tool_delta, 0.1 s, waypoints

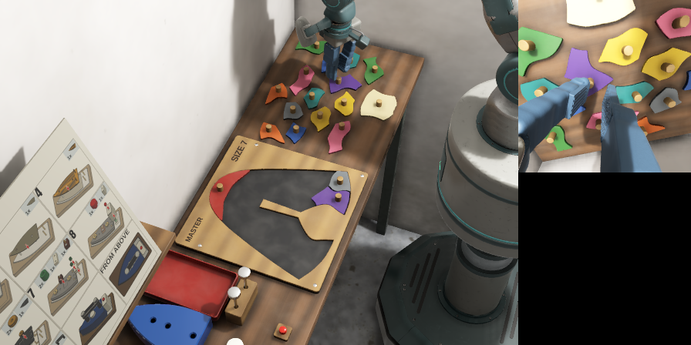R 128 1279 1343, -4 100 -4, -78 -6 -62, 22. Camera 1336, -4 78 63, 100 5 0

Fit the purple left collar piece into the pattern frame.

R499483510501500502500
